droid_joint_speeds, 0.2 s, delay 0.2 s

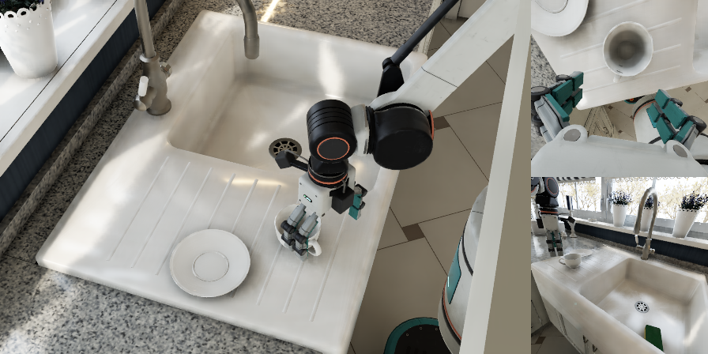R joints -21 11 148 0 90 49, 389 135 967, 0 0 -100, -48 -88 0, 120. Torso joints 130. Camera 240 847 1948, 22 -62 -76, -95 -33 -1

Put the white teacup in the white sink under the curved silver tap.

[0.15, 0.43, 0.30, 0.00, 0.00, -0.15, 0.00, 0.000]
